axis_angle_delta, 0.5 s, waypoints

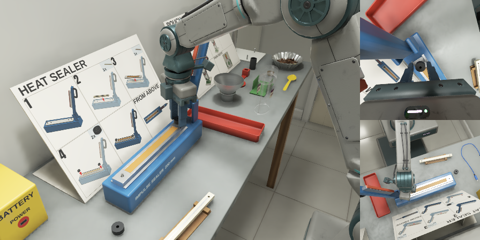R 562 -136 96, 0 0 -100, -88 48 0, 35. Camera 204 443 544, 43 -71 -55, -85 -52 0

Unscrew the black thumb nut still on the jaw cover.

position: 0.0 0.1 0.0; rotation: 0.00 0.01 1.00 4.6; gripper: 1.6
